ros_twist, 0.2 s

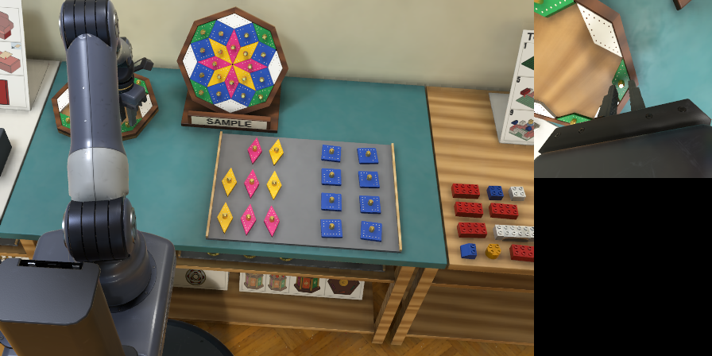R 578 84 49, -1 1 -100, -42 -91 0, 22. Base. Camera -560 -291 1296, 61 0 -79, 5 -100 4

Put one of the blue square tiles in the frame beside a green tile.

twist: {linear: {x: -0.042, y: -0.089, z: 0.063}, angular: {x: -0.01, y: -0.05, z: -0.07}}
gripper: {position: 0.026}
cmd_vel: {linear: {x: 0.000, y: 0.000}, angular: {z: 0.00}}
